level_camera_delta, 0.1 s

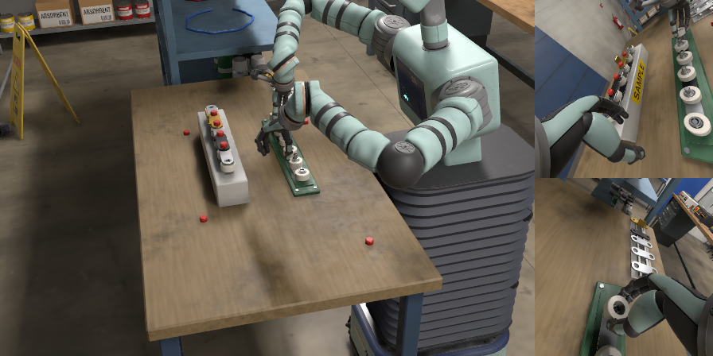R -9 887 1764, -23 96 -19, 30 25 92, 31, tips 13 17 104, 21 61 105, 6 60 105. L -12 804 1393, 0 100 0, 84 0 -55, 50, tips 13 -8 105, 20 -70 105, 5 -70 105. Base. Camera 936, -2 53 85, 100 4 0

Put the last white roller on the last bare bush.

R499502499507500497485t501512498i499493499m500496499 L500500500500500500501t500501500i500500500m500500500 B500500500
